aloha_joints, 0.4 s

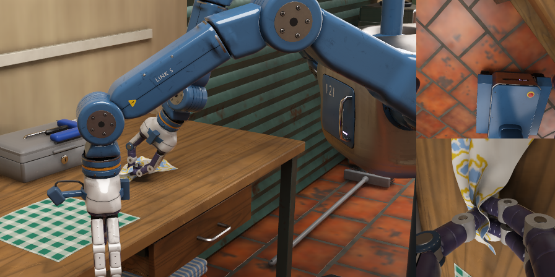R joints 140 4 124 -127 -26 -24, 548 -315 31, 48 -34 -81, -66 47 -58, 0, tips 0 -8 146, 12 3 148, -12 5 147. L joints 125 0 66 0 -57 90, 660 225 70, 0 0 -100, 0 -100 0, 126, tips 0 75 145, 12 -74 147, -12 -74 147. Torso joints 616. Camera 717 1200 567, -21 -93 -29, -98 22 1
[2.177, 0.000, 1.154, -0.001, -1.003, 1.572, 1.00, 0.000, 0.075, 0.145, 0.012, -0.074, 0.147, -0.012, -0.074, 0.147, 2.448, 0.064, 2.165, -2.214, -0.462, -0.420, 0.00, 0.000, -0.008, 0.146, 0.012, 0.003, 0.148, -0.012, 0.005, 0.147, 0.616]

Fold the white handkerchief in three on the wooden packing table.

[2.175, -0.001, 1.151, -0.001, -1.004, 1.573, 1.00, 0.000, 0.075, 0.145, 0.012, -0.074, 0.147, -0.012, -0.074, 0.147, 2.502, 0.066, 2.176, -1.978, -0.354, -0.655, 0.00, 0.000, 0.003, 0.141, 0.012, -0.006, 0.144, -0.012, -0.003, 0.143, 0.616]
